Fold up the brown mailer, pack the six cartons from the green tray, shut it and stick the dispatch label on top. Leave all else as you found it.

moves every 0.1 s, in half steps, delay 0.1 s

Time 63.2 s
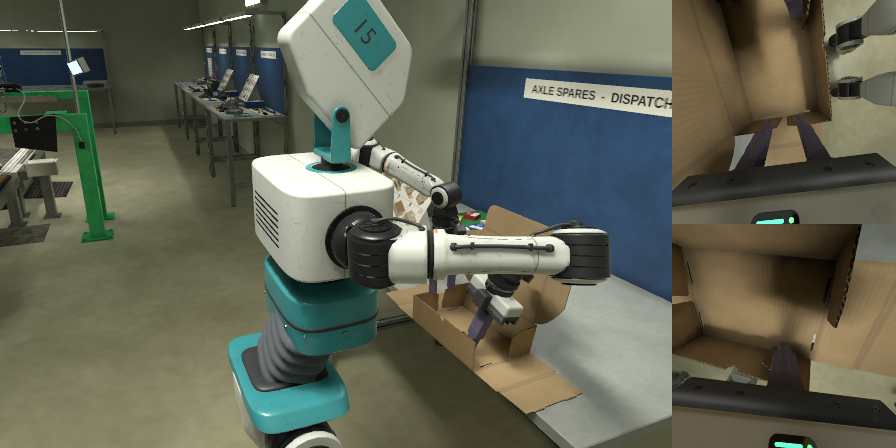C520 R577671505474596510538520410000e593576430 L571657555504600501408504461046e518572606

R513484499
R529464499
R532438501508500497500 L493522501
R529420499518502494500
R524424480527506494500
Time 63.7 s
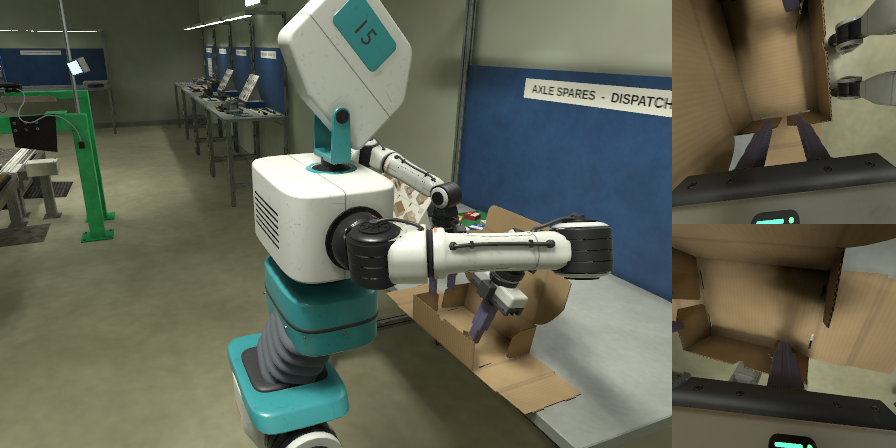C520 R580665505474596511538521410000e593572426 L571657555504600501408504461046e518572606

R522440457533508494500e464488376
R524468434534508497500
R523492421532506501500
R523498414532506501500
R526496413530508500500
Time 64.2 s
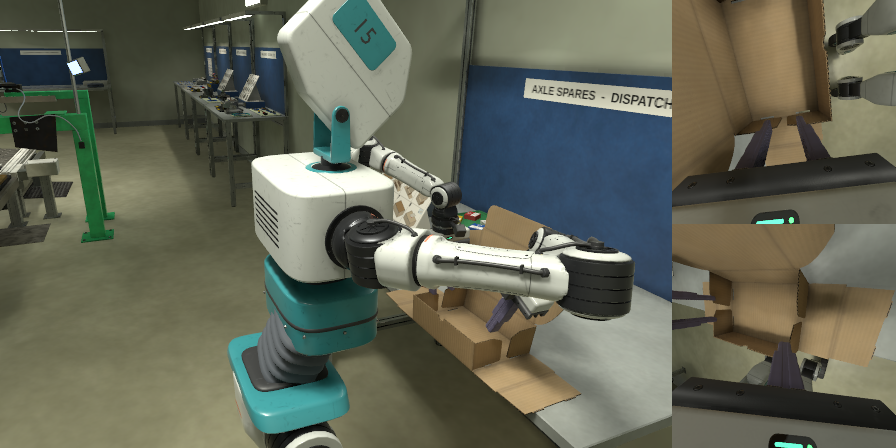C520 R586649494481590539534543416000e581573393 L571657555504600501408504461046e518572606

R524504412529508499500
R523518414528506501500
R524536419523506501500
R525552426517504501500
R523560430514504502500
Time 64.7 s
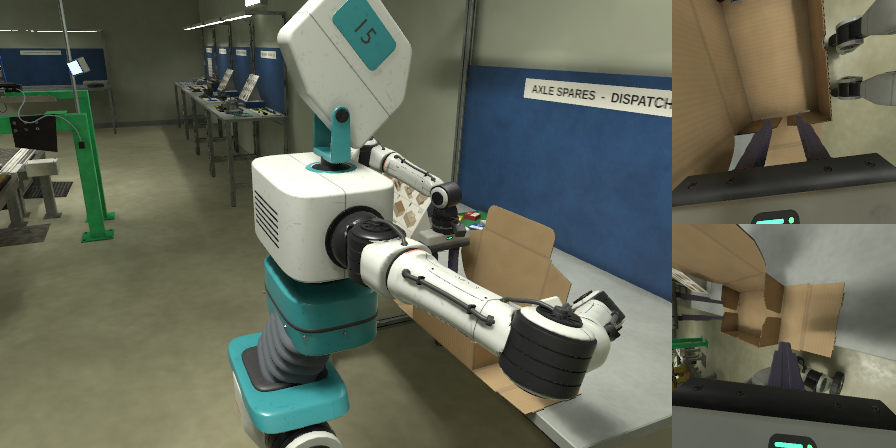C520 R594653468485574566528567431000e557580370 L571657555504600501408504461046e518572606

R523562431515506500500
R521570441513504499500
R516578452509502499500
R509572473
R504560491
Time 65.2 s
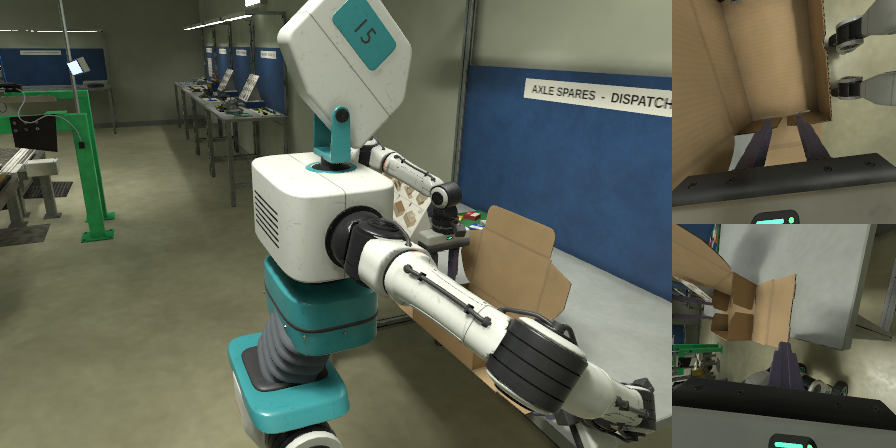C520 R599671451487564576525576440000e556583369 L571657555504600501408504461046e518572606

R502534501
hold
hold
R500500500
R498500504
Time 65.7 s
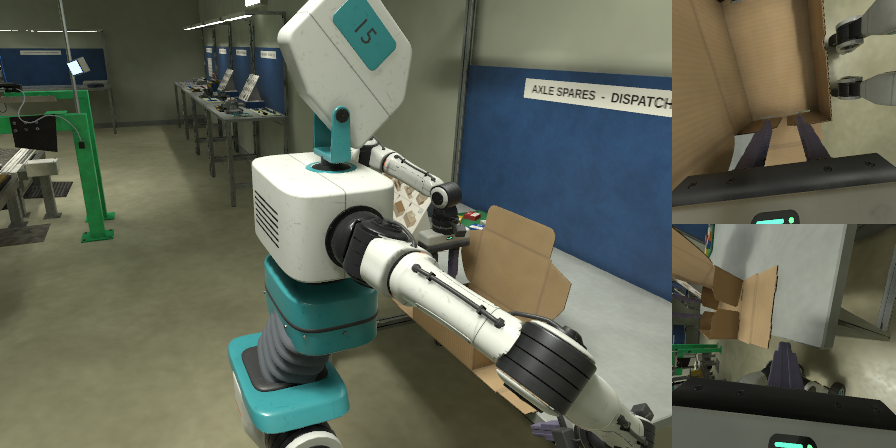C520 R599679450487564576525576440000e559586371 L571657555504600501408504461046e518572606

R491500527500498500500
R482494549500494500500
R482464547e503486499
R489432537500498500500
R490422533
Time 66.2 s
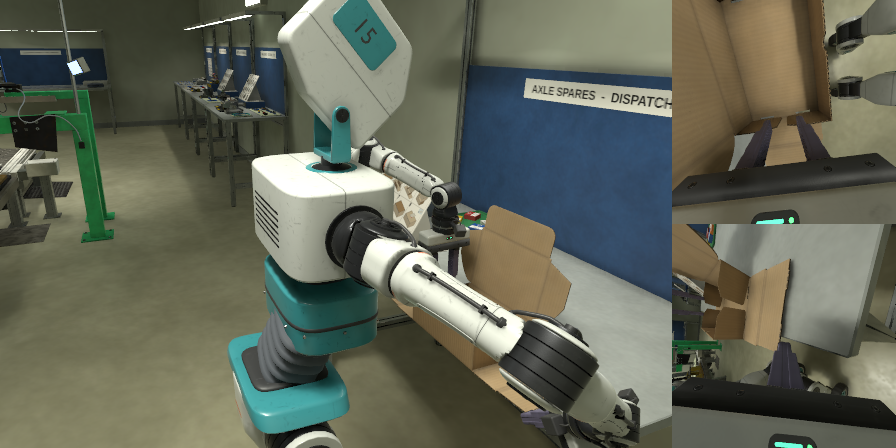C520 R596676457486564575527576441000e560585372 L570657555504600501408504461046e518572606

R491426531
R492430534
R494434541
R503442555
R513450566503502499500
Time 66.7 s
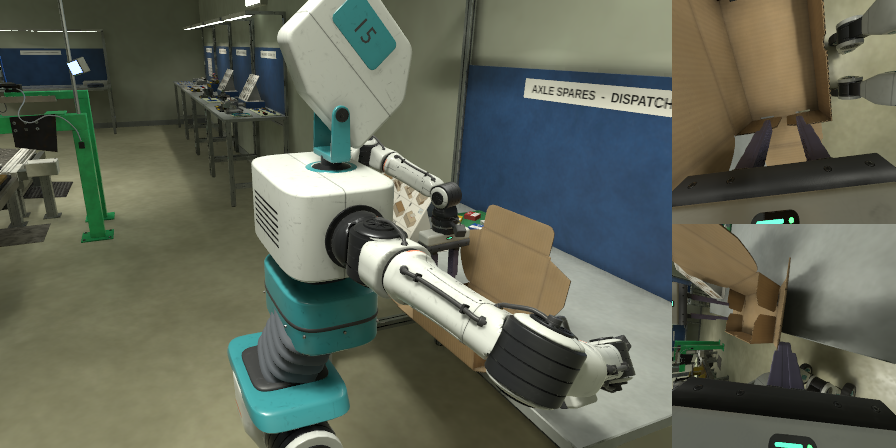C520 R594657465486565575527575440000e554581368 L570657555504600501408504461046e518572606

R515458572503506497500
R514466569504508495520
R521480568504508495500
R528494566502508494540
R532504562503508493540e545496537 L494522499
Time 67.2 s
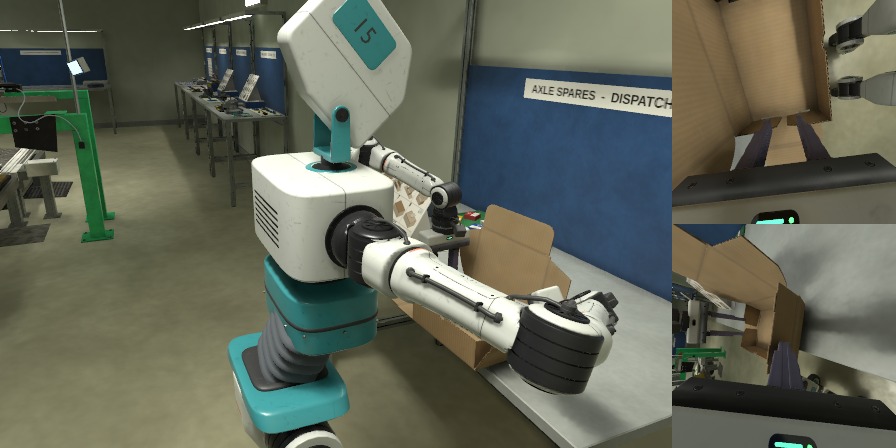C520 R597645484491563577527576441001e563580373 L570657555504600501408504461046e518572606

R534512558505510493540
R533522555504512491523
R529528554503514488500
R523528549498514488500
R516524544493512486500
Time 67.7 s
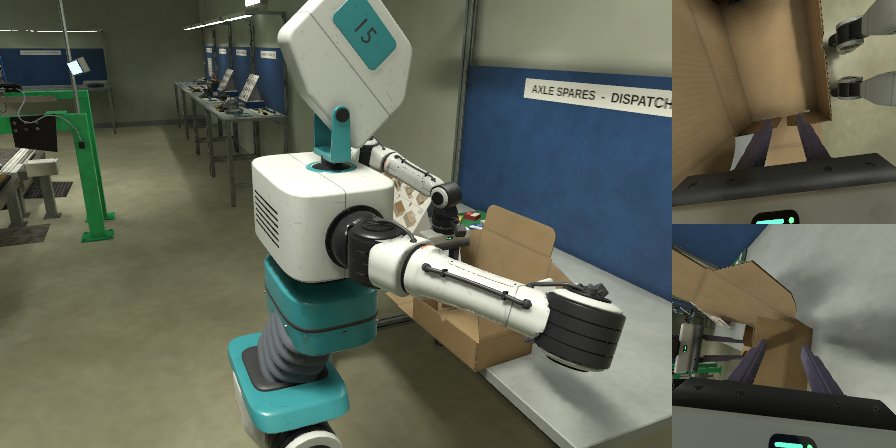C520 R606649500503561579527576441064e574580384 L571657554504600501408504461046e518572606

R511518531488508486500e536450552
R504516517485506489500e526456541
R500516511481506488500
R501518507478508480500
R503518503474510474500
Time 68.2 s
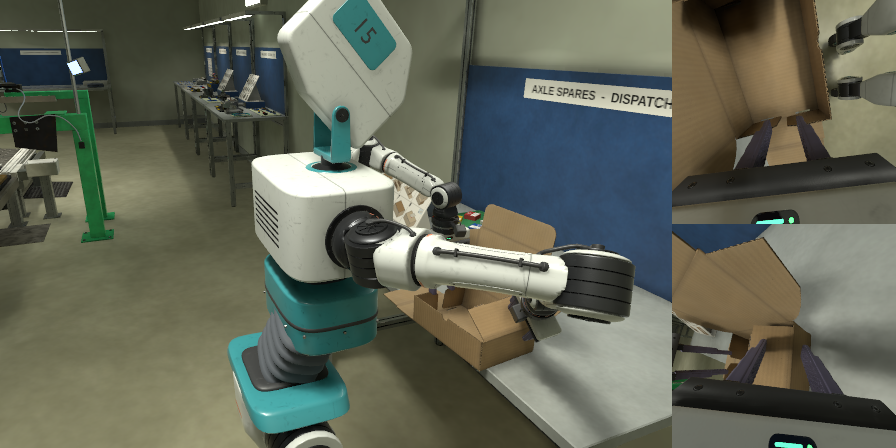C520 R608653507515567573531567432064e582572395 L570657554504600501408504461047e518572606

R504516500473512471500
R504514502473510471492
R503516503471508470500
R502516505471506470500
R500518504472504473500e528502577
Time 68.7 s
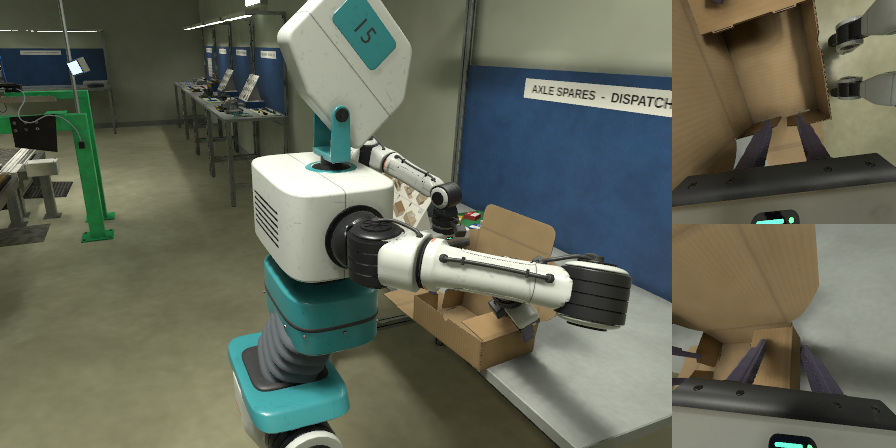C520 R608656509539574554538540417064e587579404 L570657554504600501408504461046e518572606

R500524500469504476490
R501530498468504478500
R502534496471502481493
R504536495480500485500
R506540492489500491486
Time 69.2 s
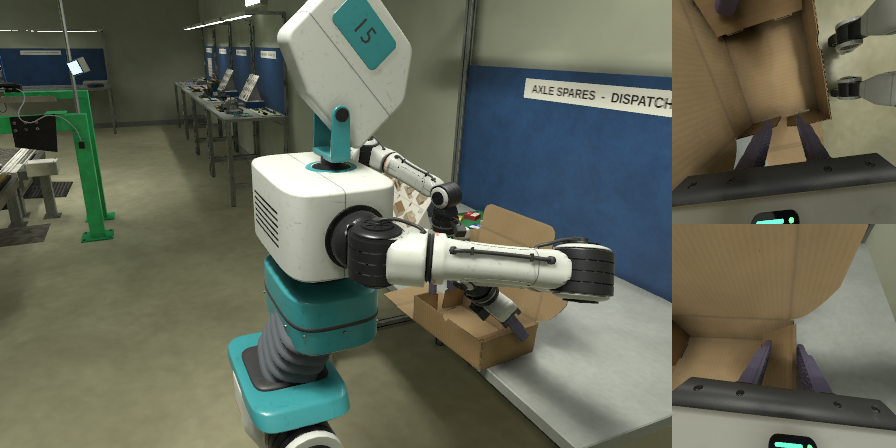C520 R607661510561573532542505409045e593581425 L570657554504600501408504461046e518572606

R507542488495502496500
R507540488498502499484
R510536482499502497500
R507534483497504497490e500512504
R509532480494506499490e500508511
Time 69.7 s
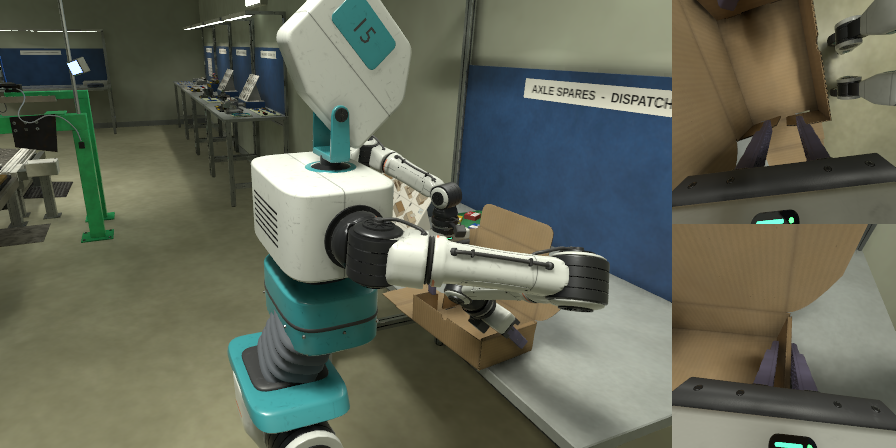C520 R609666508565569533544502410020e593586425 L570657554504600501408504461046e518572606

R508526482492506499492e500512504
R509522484492508499494e501514509
R508516486494510498500e501512513
R510510487499510493500
R510504487501510487500
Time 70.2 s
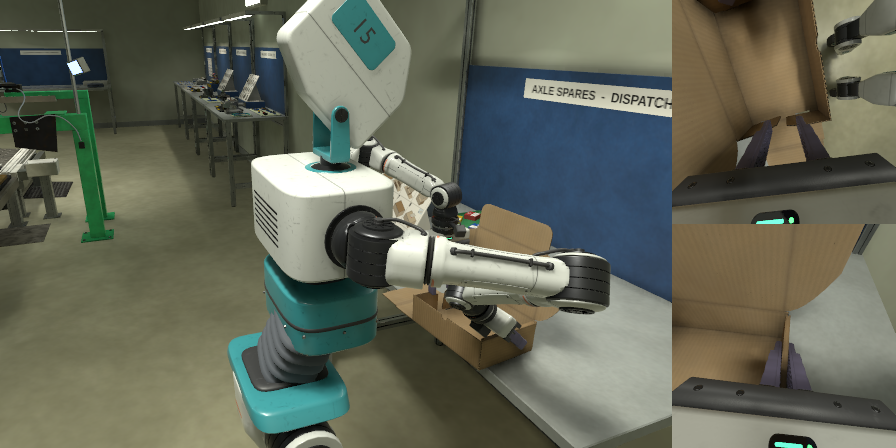C520 R609667507565568534545501411010e593585424 L570657554503600501408503461046e518572606

R512498488504510480500
R515492491508510475500
hold
R516498494502510490500
hold
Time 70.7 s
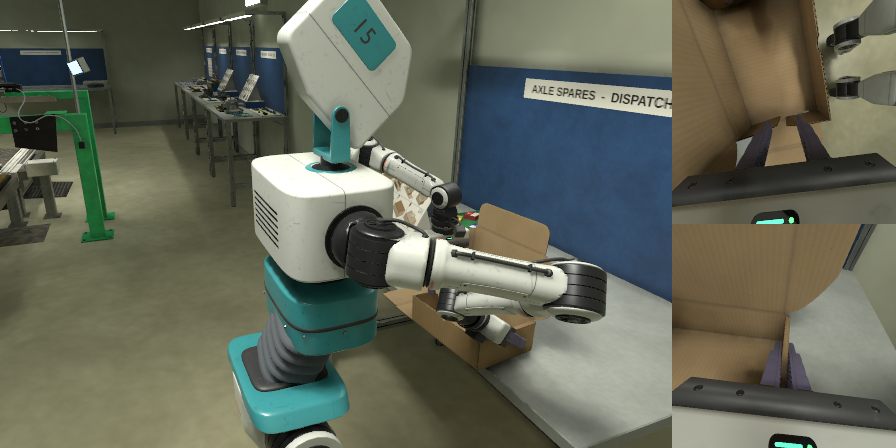C520 R609666507572558537545500411009e592590424 L570657554503600501408503462046e518572606

R514498493501510494495
hold
hold
hold
R527508507503504488509
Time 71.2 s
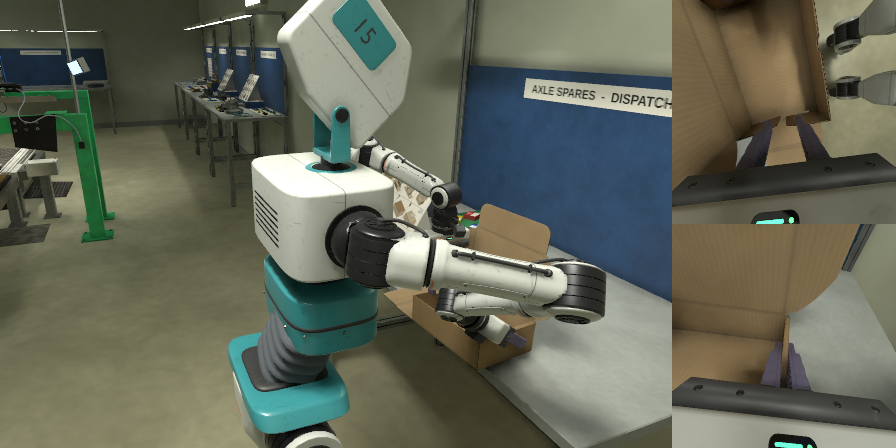C520 R609666507573558536545500410009e592590425 L570657554503600501408503462046e518572606

R538518518508498482500
R533530514e490554509
R521542502
R509548493500508496509
R509552493
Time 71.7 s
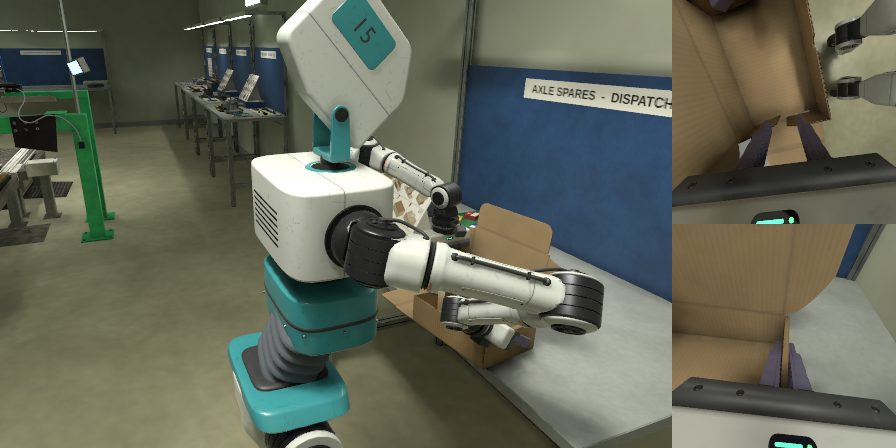C520 R613667510574552542548501413010e591594423 L570657554503600501408504461047e518572606

R510546496
hold
hold
hold
R513540495
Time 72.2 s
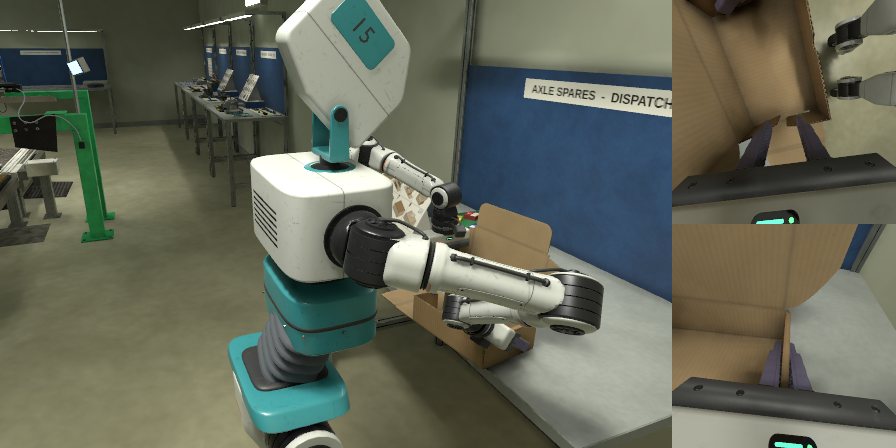C520 R612670510572556540548501412011e591594423 L570657554504600501408504461046e518572606

R513544495
hold
hold
hold
R510526498498504488490 L501516494
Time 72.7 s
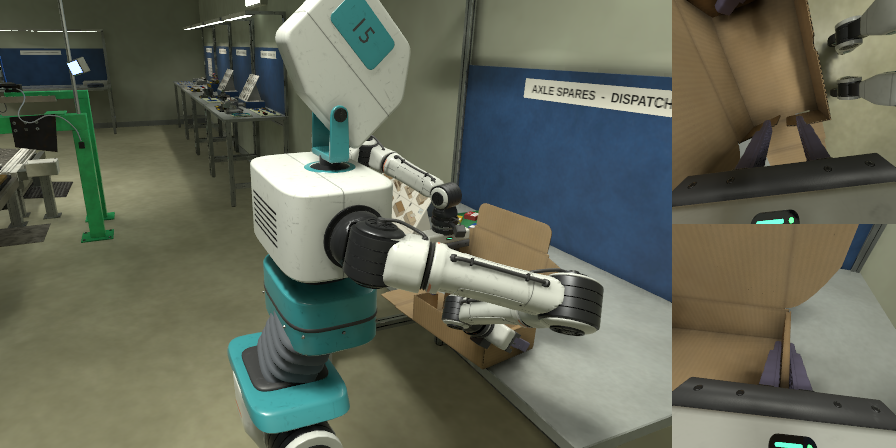C520 R612670510572556541548501413011e591594423 L570657554504600501408504461046e518572606

R504510502492502494500e502506520 L504510486
R503504503e502506520 L506498485
R505502504499502493500 L505484489
L502462501
L493450512496496498460
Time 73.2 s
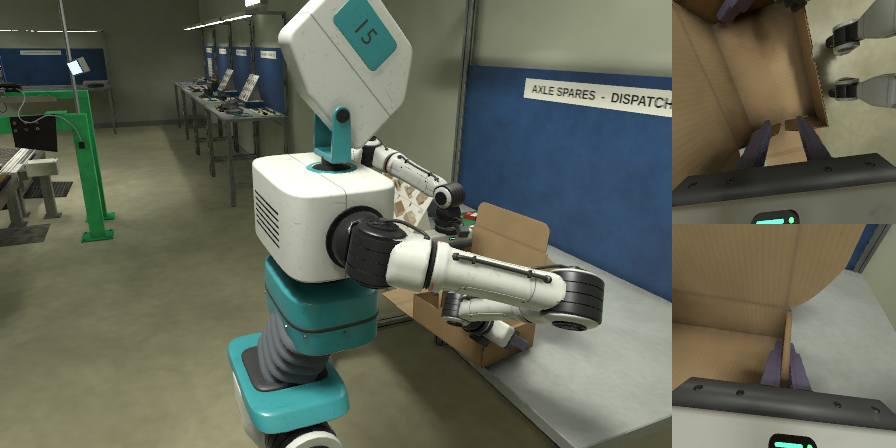C520 R612670511571558540549499413009e592593425 L571656552502600501408502461048e520571604

L478462526486470496460e446486540
L465480535474440495460e411502562
R504506495 L460488542467428495460e393512563
L460488542466426494476e381516556
L460488542466428494500
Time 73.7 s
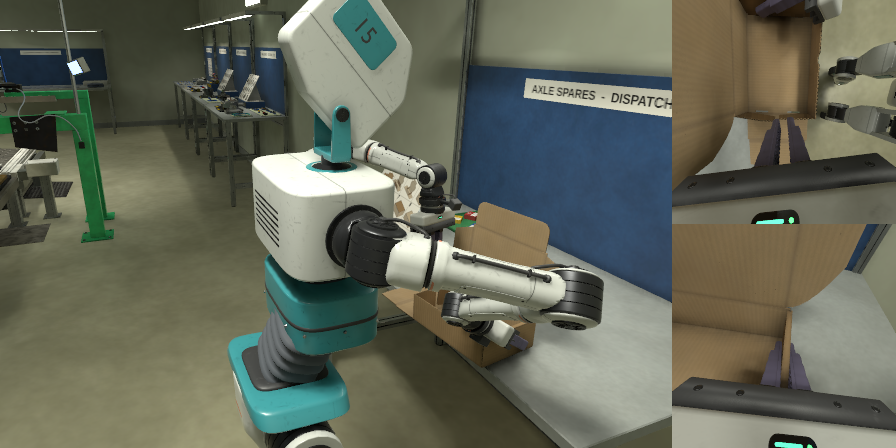C520 R612670511572558540549498413009e592593425 L565647558508599489424498435014e502569616

L460490544465428496500
L456502547464432498500
L454516548461436499500
L452532547458446502500
L448546545457454504500
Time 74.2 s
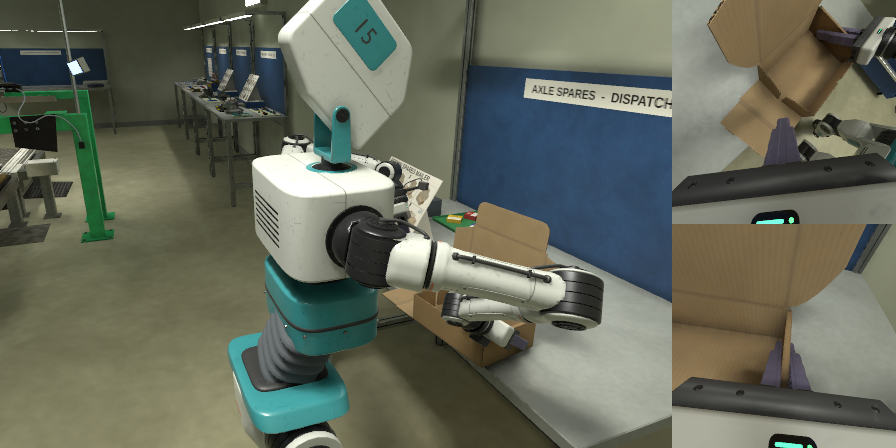C520 R612670511572558540549498413009e592593425 L552645571530589466486469406000e464577624

L448554545457458504500
L448554545455460503500
L450552546455458505500
L455554544457458504500
L465566535471470501500
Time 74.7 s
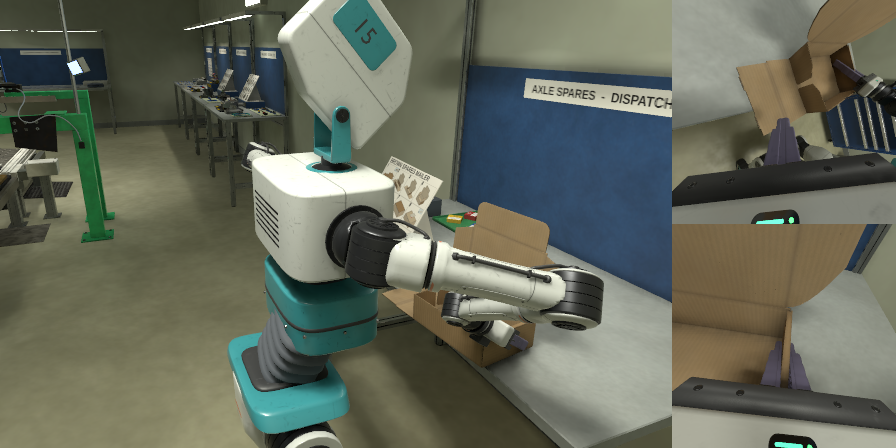C520 R612670511572558540549498413009e592593425 L538659584546571447524432430000e439580618

L479578524485486500500
L491572511495496502500
L498556504
L501532498
hold
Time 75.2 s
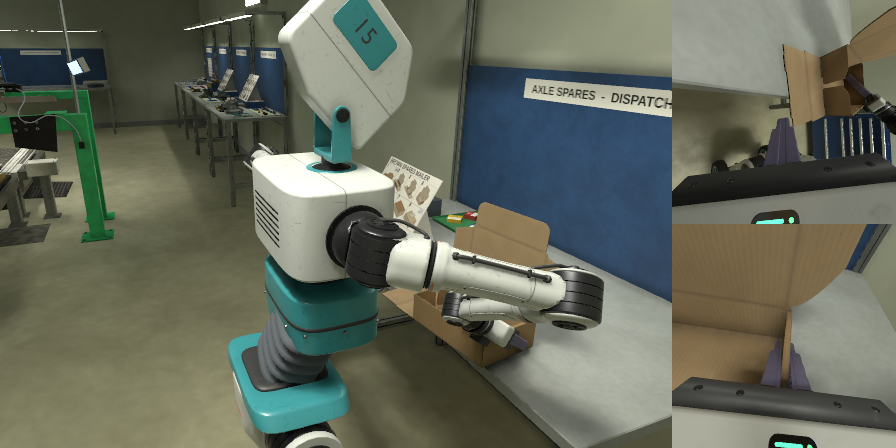C520 R612670511571558539549498413009e592593425 L533677589553563444533423445000e443583620

hold
hold
L500500500
hold
L510498491
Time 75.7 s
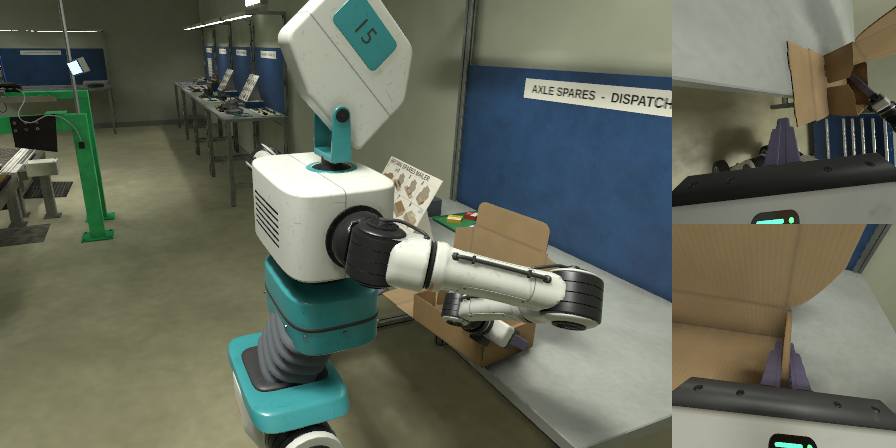C520 R612670511571558539549498413009e592593425 L533678589553564444534424445000e444583620

L529498478498502499500
L539480471
L530448471
L523424473
L520420474
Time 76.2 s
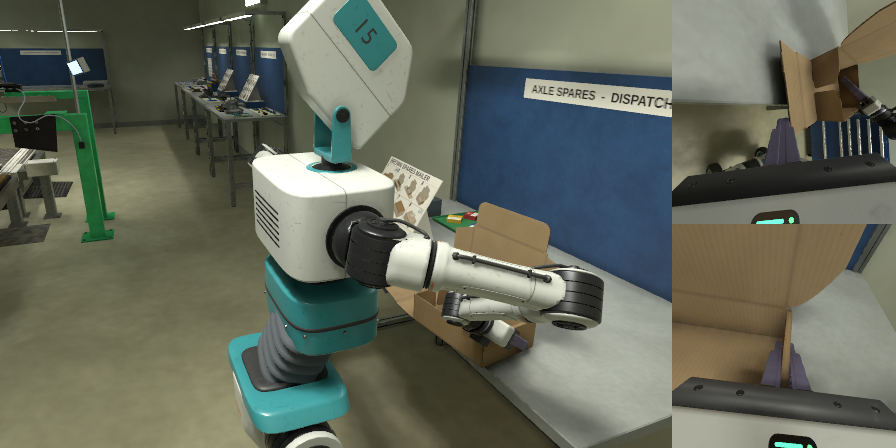C520 R612670511572558539549498413009e592593425 L540670583553563443533423445000e445583620

L522426474
L524432475
L527438472
L532446466501498498500
L543454464502496496500
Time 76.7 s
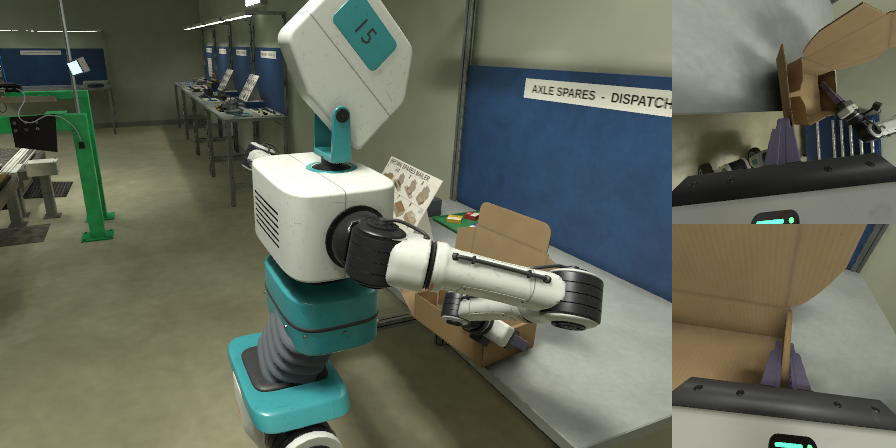C520 R612670511572558538548498412009e592593425 L546651576553564444533424445000e441581619

L555462467502494494500
L566474474501492494520
L570486480501492494500
L568498488502492494540
L569506492503490493540e560498512
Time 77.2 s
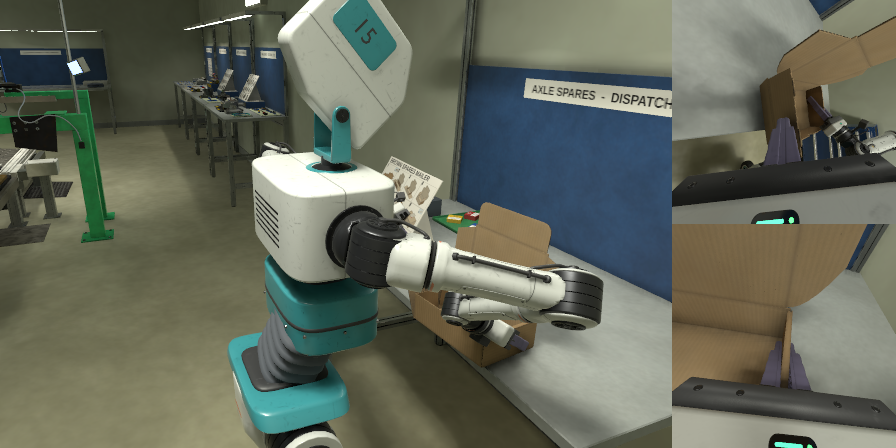C520 R612670511572558538548498412009e592593426 L562644568559562449533423445000e451581622

L565518495506488492540
L561526494507486490540
L552530490508488492524
L542524488510490496500
L536520487515490500500
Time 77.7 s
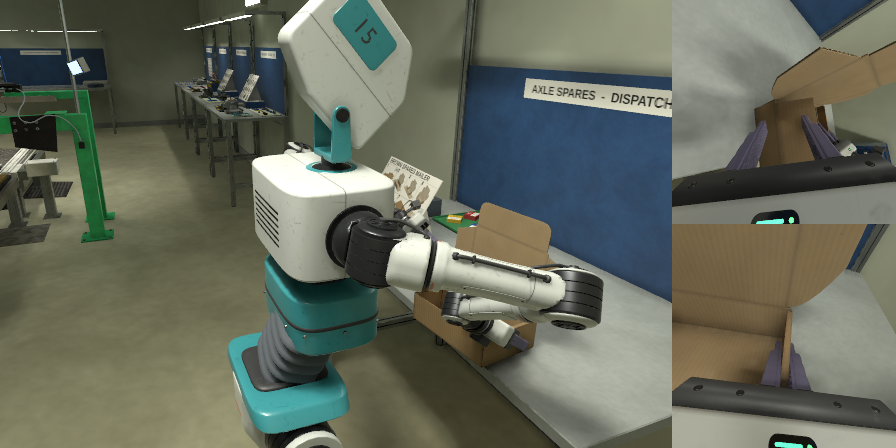C520 R612670511572558538548498412009e592593425 L579649565568560458533424444064e468581624

L528518490520490504500
L519516495525490506500
L512516497533490505500
L505516498539490506500
L503514499541488506500
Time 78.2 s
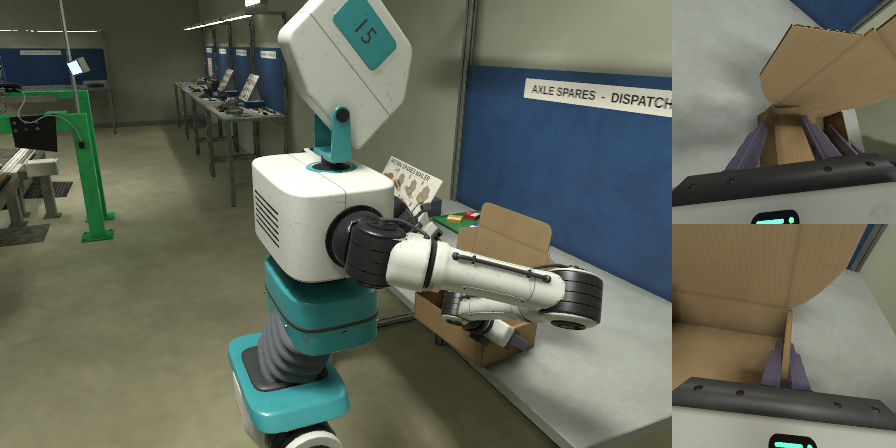C520 R612670510572558538548498412009e592593426 L584653562569570480540440430064e480586623

L503514499539490506493
L503516497540492504500
L504516495540494504500
L503518497538496507500
L499522502538496512494
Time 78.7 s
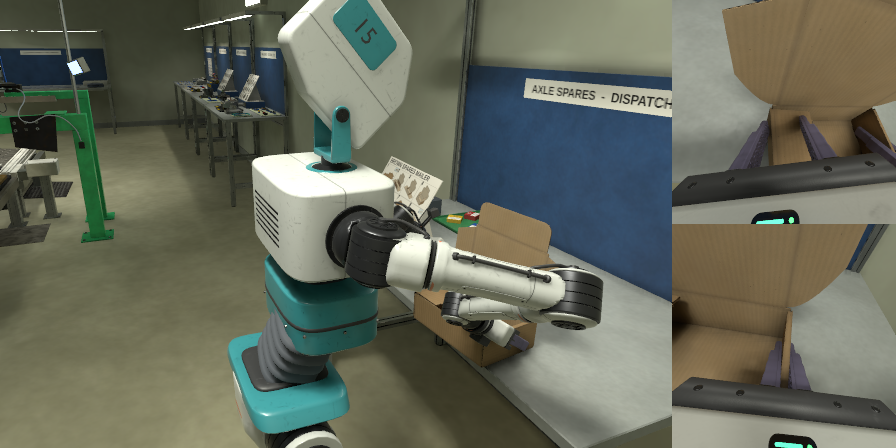C520 R612670511572558538548498412009e592593426 L585657561566574513548471417057e500590617

L500524500537498511500
L499530497530500511493
L497536503521500507500e537512470
L497540503512500503486e519516482
L496540509e502516494
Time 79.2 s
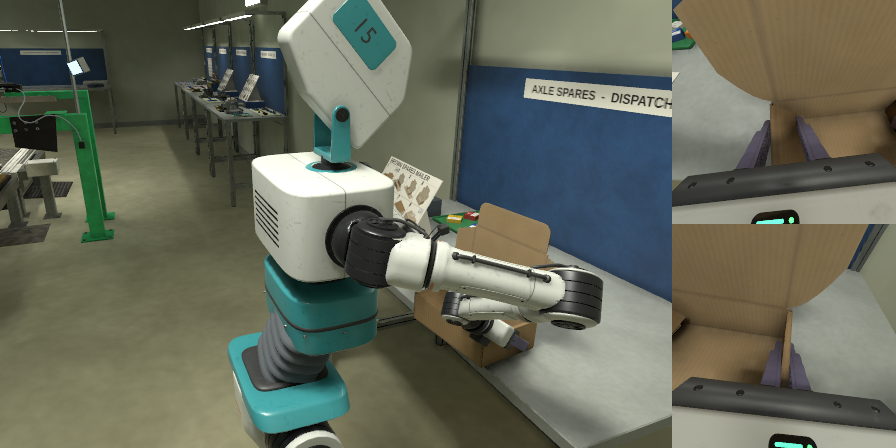C520 R612670510572559538548498412009e592593426 L585663563561571535551499414036e516593607

L496536505500502500484
L493530512503500499500
L491528511503500499490
L490530513501498503490
L491528516502496505490
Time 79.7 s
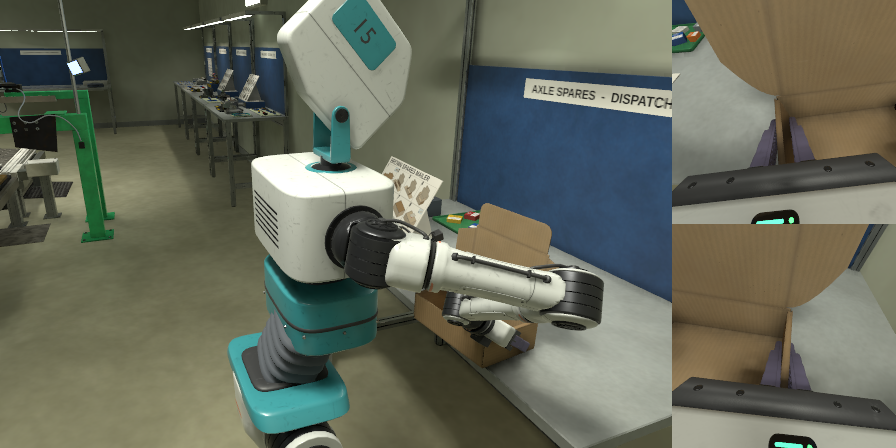C520 R613670510572559538548498412009e592593425 L584666564565567535549497413020e514595607

L492524514504496506490
L493520512505498504491
L493514512508498501491
L495508513510496496500
L499502508514498488500
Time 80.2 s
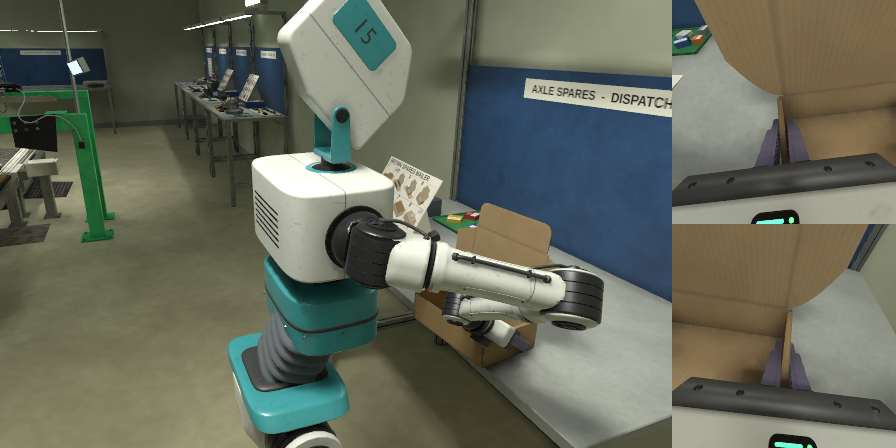C520 R613670510572559538548498412009e592593425 L584666565567565536550497413011e513596608

L502498505513498484500
L501498503507498488500
L501500503
hold
hold
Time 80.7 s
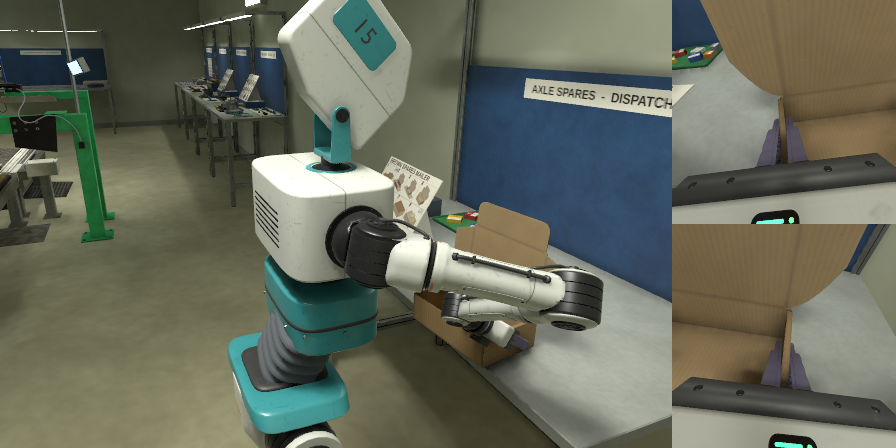C520 R612670511572557539549498413009e592593425 L584665566572556541550499413009e514599606

L509510504506500492496e508508491
L517520507508500486500e511516485
L514532508507500490497
L507540505502500496509
L502554505
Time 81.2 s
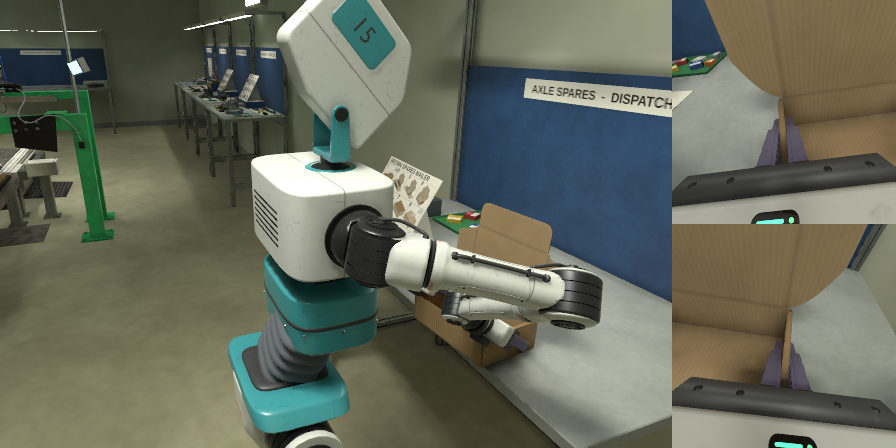C520 R612670510572559537547498412009e592593426 L586666566576550542549499413009e515600605

L502564505
L506546507
hold
hold
hold
R504496506502498494515 L498510504505498493524
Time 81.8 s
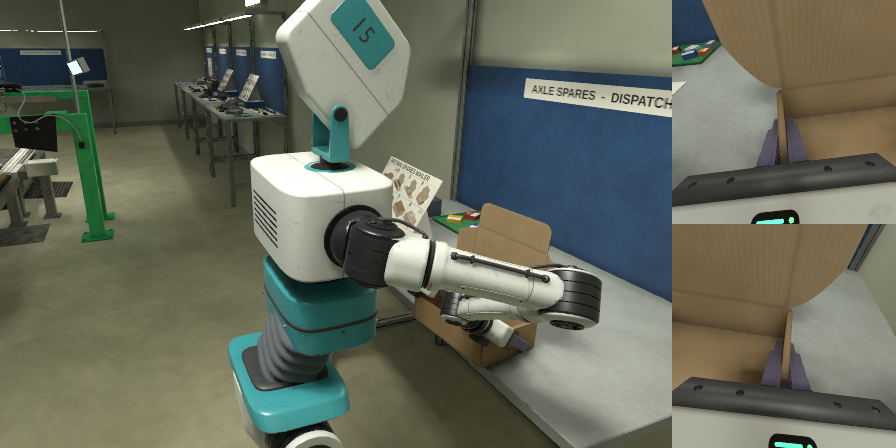C520 R612670510572558537547498412009e592593426 L585670566573556540549498413010e514601605

R506490507503500499500 L490486498503500499500e504492500
R508488506495500513500 L482468490504500495500
R509488499485502526500 L476462481
R505492498481502535500e507442505 L467464486
R504496502479502539500e507438509 L462460488501500498500
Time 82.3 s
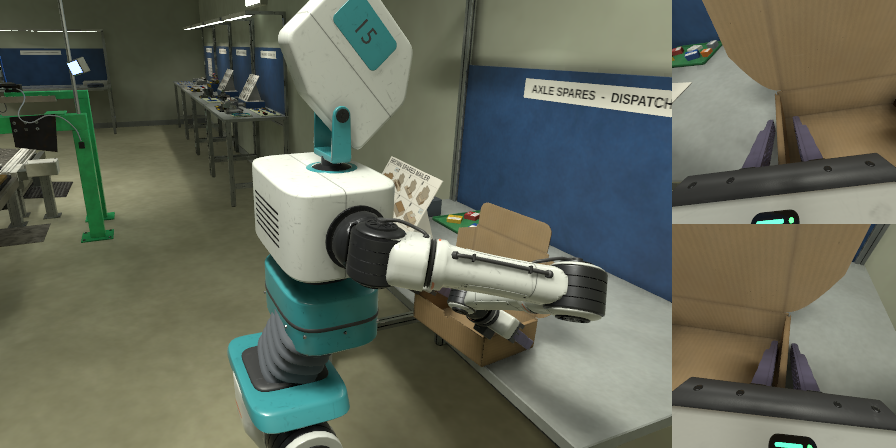C520 R613668511566567535548499412024e592588425 L581665564572557540549499413034e515599606

R502492501479500539500 L464460493498500506500
R501490498480500537476 L468464499492500514500
R501492498482500532500 L469466506490500519500
R499494502487500525500 L471462512490500519540e473450528
L469460513489500521540e467452527
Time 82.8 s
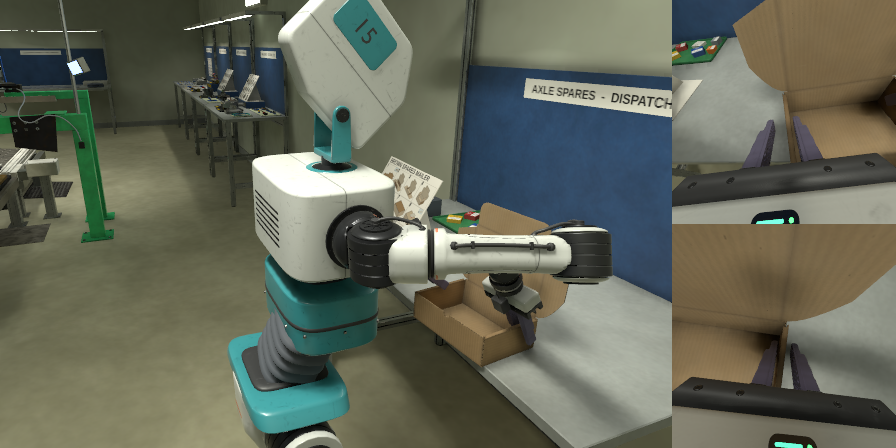C520 R614666511539590520548499412024e593575429 L571654563567565537549499413034e511593610

R499500497498500504500 L467460512489500521540e463454526
L467464512489500521540e462458523
R500500500 L469466511489500521540
R500490500 L472464510489500521500
R500478500 L473462506489500521500
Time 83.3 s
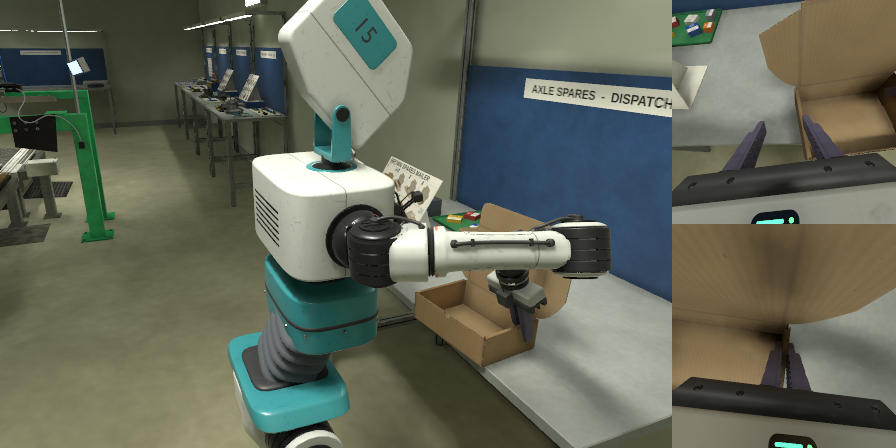C520 R614666511533593517548499412009e593574429 L562643566553580529549499413076e500580617

R499466502 L475460502489498521500
R499460502e497474497 L478462501489498521500
R500464500 L482468501490500518500
R500474500 L487476499495500513500
R500486500 L492488499497500507500
